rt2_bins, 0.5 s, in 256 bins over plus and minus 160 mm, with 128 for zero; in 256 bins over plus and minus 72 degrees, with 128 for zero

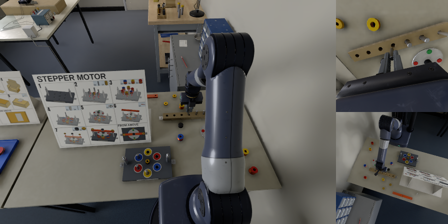R 536 -3 78, -1 0 -100, 0 -100 0, 11. Base. Head -3 53. Camera 16 149 758, 60 -4 -80, -6 -100 0

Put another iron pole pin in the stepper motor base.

0 66 190 139 128 128 128 253 128 128 128 128 128
